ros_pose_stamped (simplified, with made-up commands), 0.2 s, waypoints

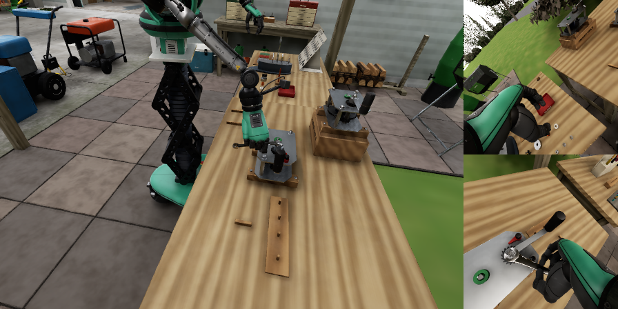R 334 -625 1001, 9 37 -93, 18 -92 -35, 1, tips 18 34 107, 19 57 108, 7 45 63, -11 43 56, -22 42 51. L 381 251 1173, 0 0 -100, -91 42 0, 36, tips 15 -22 124, 24 -72 125, 7 -73 125, -10 -40 66, -21 -39 60. Base. Camera 207 -1237 1447, 5 78 -62, 100 -2 5
right_pose: {position: {x: 0.3338, y: -0.6247, z: 1.0007}, orientation: {x: -0.978, y: -0.083, z: -0.060, w: 0.184}}
right_gripper: {position: 0.0015}
right_thumb: {thumb_x: 0.0180, thumb_y: 0.0344, thumb_z: 0.1065}
right_index: {index_x: 0.0189, index_y: 0.0566, index_z: 0.1078}
right_middle: {middle_x: 0.0066, middle_y: 0.0452, middle_z: 0.0626}
right_ring: {ring_x: -0.0106, ring_y: 0.0433, ring_z: 0.0560}
right_little: {little_x: -0.0220, little_y: 0.0417, little_z: 0.0512}
left_pose: {position: {x: 0.3805, y: 0.2515, z: 1.1728}, orientation: {x: -0.538, y: 0.843, z: -0.002, w: 0.001}}
left_gripper: {position: 0.0357}
left_thumb: {thumb_x: 0.0146, thumb_y: -0.0216, thumb_z: 0.1243}
left_index: {index_x: 0.0236, index_y: -0.0718, index_z: 0.1254}
left_middle: {middle_x: 0.0066, middle_y: -0.0727, middle_z: 0.1252}
left_ring: {ring_x: -0.0099, ring_y: -0.0403, ring_z: 0.0661}
left_little: {little_x: -0.0215, little_y: -0.0389, little_z: 0.0599}
base: {forward: 0.0000, left: 0.0000, turn_left: 0.000}

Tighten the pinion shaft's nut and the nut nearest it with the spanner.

right_pose: {position: {x: 0.3339, y: -0.6248, z: 1.0013}, orientation: {x: -0.978, y: -0.079, z: -0.061, w: 0.183}}
right_gripper: {position: 0.0000}
right_thumb: {thumb_x: 0.0190, thumb_y: 0.0403, thumb_z: 0.1033}
right_index: {index_x: 0.0194, index_y: 0.0523, index_z: 0.1055}
right_middle: {middle_x: 0.0066, middle_y: 0.0452, middle_z: 0.0625}
right_ring: {ring_x: -0.0108, ring_y: 0.0436, ring_z: 0.0556}
right_little: {little_x: -0.0216, little_y: 0.0412, little_z: 0.0518}
left_pose: {position: {x: 0.3807, y: 0.2515, z: 1.1727}, orientation: {x: -0.538, y: 0.843, z: -0.002, w: 0.001}}
left_gripper: {position: 0.0354}
left_thumb: {thumb_x: 0.0147, thumb_y: -0.0217, thumb_z: 0.1239}
left_index: {index_x: 0.0241, index_y: -0.0710, index_z: 0.1252}
left_middle: {middle_x: 0.0063, middle_y: -0.0734, middle_z: 0.1248}
left_ring: {ring_x: -0.0099, ring_y: -0.0404, ring_z: 0.0658}
left_little: {little_x: -0.0213, little_y: -0.0389, little_z: 0.0599}
